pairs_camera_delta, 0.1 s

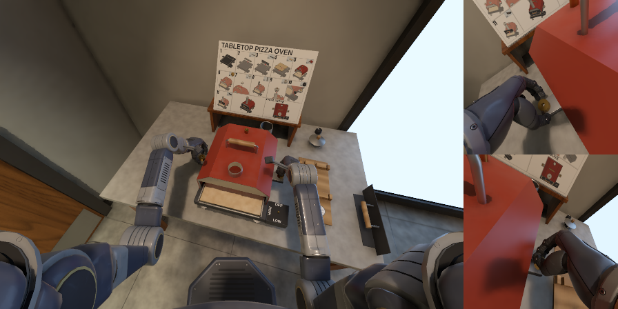R 205 78 753, -17 51 84, 41 -74 53, 0, tips 26 49 119, 23 53 124, 7 61 125, -10 43 56, -22 42 51. L -138 10 804, 16 63 76, -32 76 -56, 38, tips 16 -20 124, 24 -73 125, 6 -73 125, -10 -41 66, -21 -39 59. Base. Head 0 53. Camera 762, 0 -59 -80

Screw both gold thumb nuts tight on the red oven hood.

R: position x=+0 y=+3 z=-2 rotation rx=-0.4 ry=+0.0 rz=+0.0 thumb thumb_x=-4 thumb_y=+10 thumb_z=-4 index index_x=-2 index_y=-9 index_z=-4 middle middle_x=-2 middle_y=-15 middle_z=-7 ring ring_x=+0 ring_y=+0 ring_z=+0 little little_x=+0 little_y=+0 little_z=+0 | L: position x=+0 y=+0 z=+0 grip=-1 thumb thumb_x=+0 thumb_y=+0 thumb_z=+0 index index_x=+0 index_y=+0 index_z=+0 middle middle_x=+0 middle_y=+0 middle_z=+0 ring ring_x=+0 ring_y=+0 ring_z=-1 little little_x=+0 little_y=+0 little_z=+0 | base forward=+0 left=+0 turn_left=+0.0 | head pan=+0.1 tilt=+0.0
